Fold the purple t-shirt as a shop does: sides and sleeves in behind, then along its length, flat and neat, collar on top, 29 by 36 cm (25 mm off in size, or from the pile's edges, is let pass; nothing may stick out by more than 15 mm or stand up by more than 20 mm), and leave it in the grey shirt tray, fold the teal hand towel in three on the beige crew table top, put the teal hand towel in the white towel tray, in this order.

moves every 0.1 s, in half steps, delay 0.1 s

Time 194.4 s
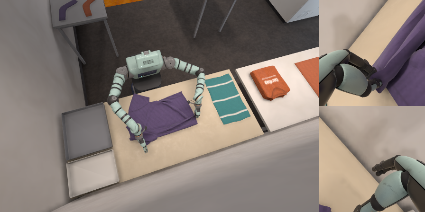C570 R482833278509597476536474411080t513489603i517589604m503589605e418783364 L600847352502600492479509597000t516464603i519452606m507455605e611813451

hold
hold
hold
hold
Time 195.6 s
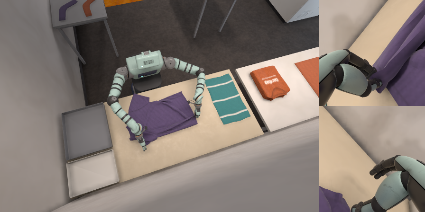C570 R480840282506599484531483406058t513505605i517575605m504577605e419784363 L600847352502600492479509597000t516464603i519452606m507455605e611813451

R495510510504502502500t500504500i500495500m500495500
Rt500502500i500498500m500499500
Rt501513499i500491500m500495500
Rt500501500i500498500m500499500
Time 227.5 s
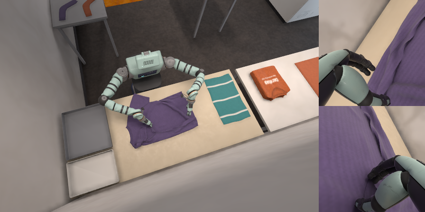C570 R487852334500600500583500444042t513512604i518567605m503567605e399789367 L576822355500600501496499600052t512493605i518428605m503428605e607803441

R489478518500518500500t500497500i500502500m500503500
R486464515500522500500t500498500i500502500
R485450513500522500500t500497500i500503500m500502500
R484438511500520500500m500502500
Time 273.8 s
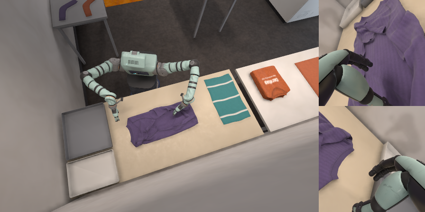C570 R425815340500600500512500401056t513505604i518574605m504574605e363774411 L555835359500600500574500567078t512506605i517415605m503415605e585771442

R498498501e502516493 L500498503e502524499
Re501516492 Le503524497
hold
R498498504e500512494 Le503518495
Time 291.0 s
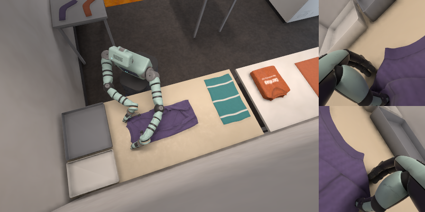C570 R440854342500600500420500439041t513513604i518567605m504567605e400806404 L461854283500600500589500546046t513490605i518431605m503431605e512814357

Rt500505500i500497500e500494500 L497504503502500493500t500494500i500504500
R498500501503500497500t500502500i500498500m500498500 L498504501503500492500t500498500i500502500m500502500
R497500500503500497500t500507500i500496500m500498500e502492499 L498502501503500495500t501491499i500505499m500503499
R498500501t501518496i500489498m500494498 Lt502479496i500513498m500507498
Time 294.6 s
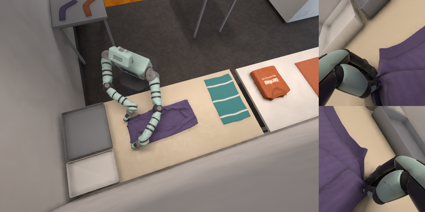C570 R440855342503600502420503439000t514536602i518548605m502548604e400804404 L461854282505600503589494545000t514464602i518451605m504451605e509813356

Rt504528484
Lm500511495
hold
Li498523488
Ri498477489 Lt504472484
R498494504500498500500 L501496504
R498478504498494501500m502489495e493480498 L501480504498498501500t504472484
R497464503498488501500t503529483i498477488e487466498 L498464504497498503500
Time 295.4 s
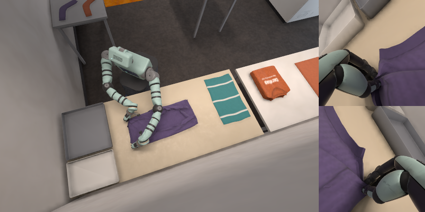C570 R440852342502600501423502437000t515535603i518548605m503547604e399802404 L461852282505600503589494546000t513464602i518451605m503452605e510812356

R498456504498486501500e486470499 L500456506498498504500
R498454507498486501500m500490495 L498454507498498504500
R497456505498488501500 L498456507498498504500
R497458503498488501500 L498456504497498505500
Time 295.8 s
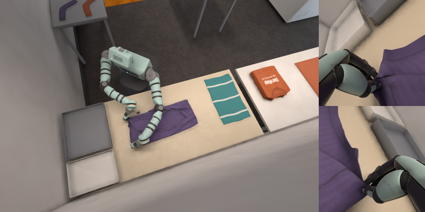C570 R439843342501600500430501429000t515536603i518548605m503546604e395795403 L461843283502600501588498548000t513464603i517451605m503452605e513809357

R498460504498486501500m501490495 L498458504
R498462504498488501500t503529483 L500462506498498504500
R498476504500494500500 L500476506
R498492504i498476488
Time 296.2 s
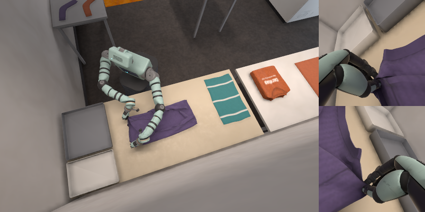C570 R439837343500600500435500424000t515536603i518548606m503544604e392792404 L461837283499600500587501549000t513464603i517451605m503452605e514807357

hold
hold
Rt503530482
Ri497475487m501492496 L498496504
R497496505
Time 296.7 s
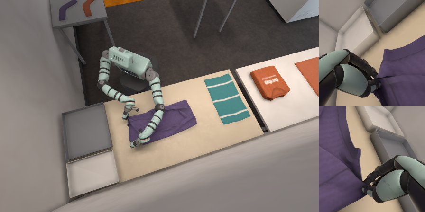C570 R439837342500600500435500424000t515536603i519548606m503544603e392792404 L461837283499600500587501548000t513464603i517451605m503452605e514807357

L500496506
R497498503m502492496
hold
hold
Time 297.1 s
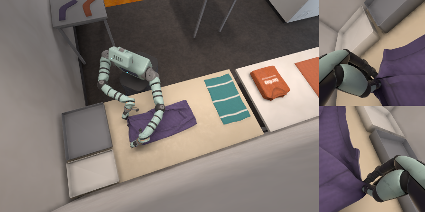C570 R439837343500600500435500424000t516537603i519548606m504542603e392792404 L460837283499600500588501548000t513464603i517451605m503452605e514807357

hold
hold
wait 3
R495470504497496503500 L498468504498498501500
R492444507495494504500 L497442505497498505500
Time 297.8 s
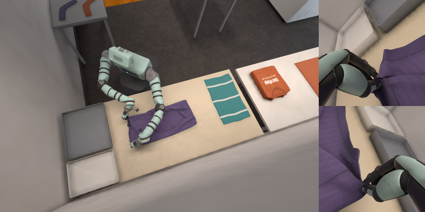C570 R438833342499600498436498423000t516537603i519548606m505542603e391791404 L460833283498600499587502549000t513464603i517451605m503452605e514806357

R491434508495494504500 L495434510495498507500
R490434506494492505500 L496434511495496507500
R490436506494492505500 L497434508497496505500
R487436506494494505500 L497434508497498505500e496472501
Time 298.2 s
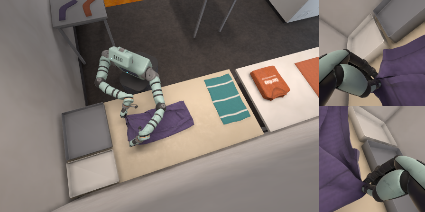C570 R436819343496600494441492420000t516537603i519548606m505542603e389783405 L459819284493600496586508551000t513464603i517451605m503452605e516801357

R485434507494494505500 L495434510495498507500e498470501
R485434507494492502500 L495434512495498507500
R485434507495492504500 L496434514497496505500
R484434509494494505500 L495432512497496505500
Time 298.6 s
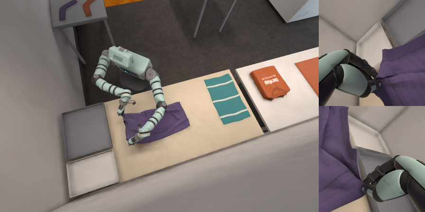C570 R433807344493599490445488417000t516537603i519548606m505542603e385775407 L458807286490599493584512552000t513464603i517451605m503452605e517794357

R484432509493492504500 L495432512497496508500
R484432509491492505500 L493432514495496510500
R479432510491492505500 L495430515492496509500t504472483
R479432510491490505500e481488508 L496432517494496508500
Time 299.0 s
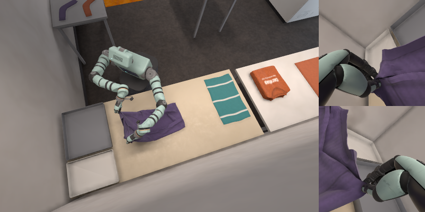C570 R429790345490598482452480415000t516537603i519548606m505542603e381768410 L457790288483598488581521555000t513464603i517451605m503452605e517789358

R479432513491490505500 L494432518494494508500
R476432512490492506500 L492430518494494508500
R476430512488492505500 L493430519494494508500
R476430512490492503500 L494430524492494509500
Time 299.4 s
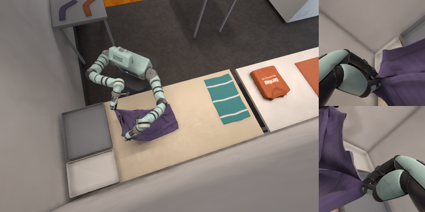C570 R424776346489596474459471414000t516537603i519548606m505542603e377763413 L455775291478596483577528557000t513464602i517451605m503452605e517783359

R474430512491492505500 L494430524493496511500
R474430512491492505500 L493430522495496510500
R474430512491492505500 L491428523494496508500
R474434512491492505500 L491432523494496508500
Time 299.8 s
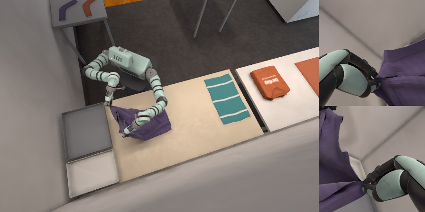C570 R419762348487594468465465413000t516537603i519548606m505542603e373759417 L454762295472594478574535558000t513464602i517451605m503452605e517777360

R482458510494494502500 L494458518497496505500
hold
R500498503498500501500
hold
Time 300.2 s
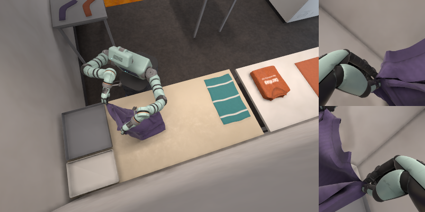C570 R416757348487593465467462413000t516537603i519548606m505542603e371757418 L453757296471593476572538559000t513464602i517451605m503452605e516776361

hold
hold
hold
hold
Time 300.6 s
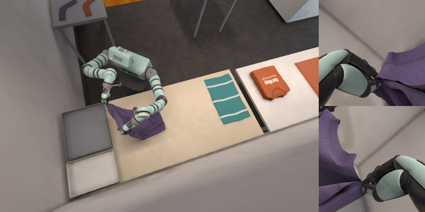C570 R416757348486593465467462413000t516537603i519548606m505542603e371757418 L453757297470593476572538559000t513464602i517451605m503452605e516776361

L500496503
hold
hold
hold
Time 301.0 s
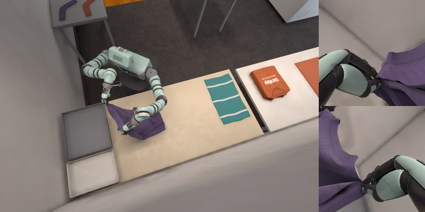C570 R417757348486593465467462413000t516537603i519548606m505542603e371757418 L453757296470593477572538559000t513464602i517451605m503452605e516775361

hold
hold
hold
hold
